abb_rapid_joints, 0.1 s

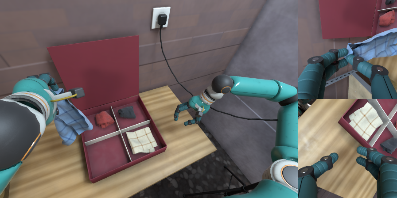R joints 110 92 -60 124 111 -69 21, 461 -169 891, 13 41 -90, 75 55 36, 36, tips 0 -27 146, 12 26 147, -12 25 147. L joints 145 92 -67 111 84 -79 47, 580 253 1166, 82 -11 -56, -55 7 -83, 0, tips 0 6 143, 12 -6 145, -12 -6 145. Torso joints 309. Base. Camera 252 191 1447, 53 -39 -75, -51 -85 8
T_ROB_R: MoveAbsJ [109.7,91.5,-60.1,124.0,111.2,-69.5,20.8], vmax, fine, tool0;
T_ROB_R: g_MoveTo 35.7;
T_ROB_R: Set_thumb [0.0,-26.9,145.6];
T_ROB_R: Set_index [11.5,26.2,147.1];
T_ROB_R: Set_middle [-11.5,25.5,147.0];
T_ROB_L: MoveAbsJ [145.2,92.0,-66.7,110.6,83.7,-79.3,46.8], vmax, fine, tool0;
T_ROB_L: g_MoveTo 0.0;
T_ROB_L: Set_thumb [0.0,6.1,143.0];
T_ROB_L: Set_index [11.5,-6.4,145.0];
T_ROB_L: Set_middle [-11.5,-5.6,144.8];
Set_torso [308.9];
Set_base [0.0,0.0,0.0];

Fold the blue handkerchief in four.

T_ROB_R: MoveAbsJ [101.2,90.6,-52.7,121.4,115.3,-69.6,20.0], vmax, fine, tool0;
T_ROB_R: Set_thumb [0.0,-27.6,145.6];
T_ROB_R: Set_index [11.5,26.3,147.0];
T_ROB_R: Set_middle [-11.5,24.9,146.9];
T_ROB_L: MoveAbsJ [145.1,92.0,-66.7,110.6,83.7,-79.3,46.9], vmax, fine, tool0;
T_ROB_L: g_MoveTo 0.5;
T_ROB_L: Set_thumb [0.0,1.6,140.7];
T_ROB_L: Set_index [11.5,-1.3,142.8];
T_ROB_L: Set_middle [-11.5,-1.6,142.9];
Set_base [0.2,0.1,0.0];
